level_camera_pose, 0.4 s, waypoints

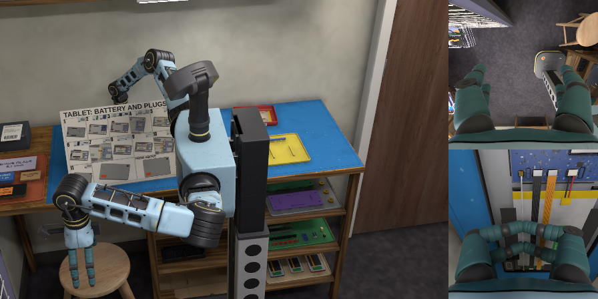R -426 1377 2027, 0 100 0, 17 0 -99, 0, tips 19 -5 108, 19 4 108, -19 4 108, -19 -5 108. L -336 1038 959, 0 100 0, -16 0 99, 112, tips 19 66 131, 19 -66 131, -19 -66 131, -19 66 131. Base. Camera 2227, 0 59 81, 100 -1 0
R393844757500600500517500401000t500500500i500500500m500500500r500500500 L416759490500600500484500599112t500500500i500500500m500500500r500500500 B500500500

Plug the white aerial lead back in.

R393844756500600500518500402000t500502499i500497498m500497498r500503498
